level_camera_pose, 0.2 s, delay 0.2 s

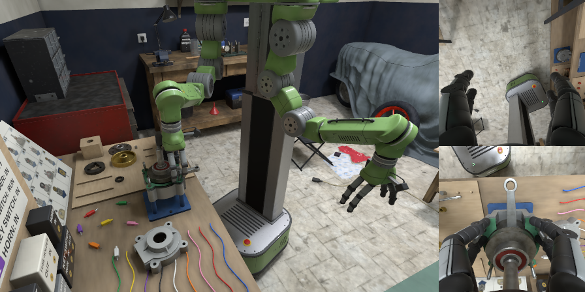R -153 509 685, -2 100 -2, 39 -1 -92, 66, tips 18 -44 147, 18 37 146, -18 51 147, -18 -55 147. L 470 575 594, 0 100 0, -98 0 -20, 126, tips 18 74 147, 18 -74 147, -18 -74 147, -18 74 147. Base. Camera 645, 0 52 85, 100 1 0
R462627421498600498539499408066t500500500i500500500m500500500r500500500 L618644399500600500402500480126t500500500i500500500m500500500r500500500 B500500500

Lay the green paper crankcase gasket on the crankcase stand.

R462629422496600498539499408051i500494499m500496500r500510501
